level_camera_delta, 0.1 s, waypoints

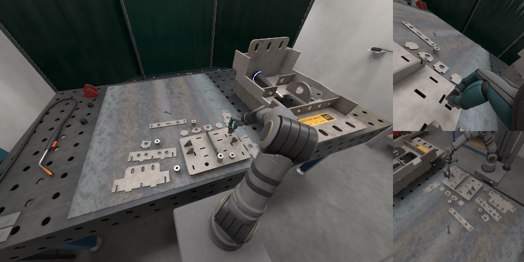R 198 547 530, -24 97 -8, -30 0 95, 1, tips 13 31 104, 17 45 105, 3 45 105. Base. Camera 628, 0 73 69, 100 0 0

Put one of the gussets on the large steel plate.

R450500550485545499499t501512496i500491496m500495498
